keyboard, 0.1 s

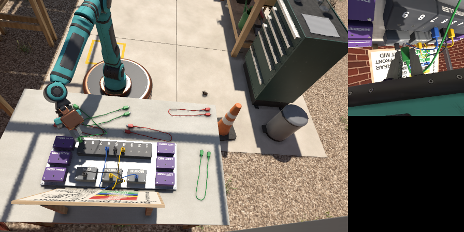R -306 924 411, 45 60 -66, 83 0 56, 16. Camera 1889, 12 85 52, 99 -14 0

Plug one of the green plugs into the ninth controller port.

> d1 f7 s1 l1 x16
